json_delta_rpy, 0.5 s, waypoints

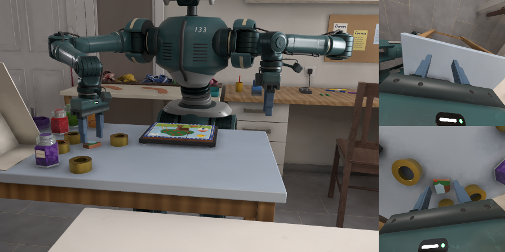R 501 -168 35, 0 0 -100, 98 -21 0, 54. L 282 331 112, 0 0 -100, 98 18 0, 50. Base. Camera 1349 394 343, -92 -28 -27, -29 96 2

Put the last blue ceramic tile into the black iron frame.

{"right": {"position": {"x": 0.4, "y": 1.3, "z": -13.9}}, "left": {"position": {"x": -0.3, "y": -0.2, "z": 0.1}}, "base": {"forward": 0.1, "left": -0.1, "turn_left": 0.0}}
